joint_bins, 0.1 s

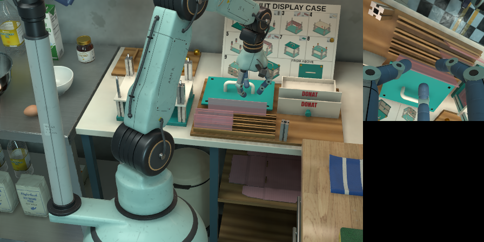R joints 31 18 102 5 54 -117, 402 -243 169, 0 0 -100, 11 99 0, 42, tips 0 -29 146, 25 14 147, -25 15 147. Torso joints 280. Base. Camera -945 -283 1088, 77 15 -61, 17 -99 -3

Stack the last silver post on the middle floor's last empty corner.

136 132 126 131 128 121 76 128 128 128 128 128 128 128 128 128 128 128 128 128
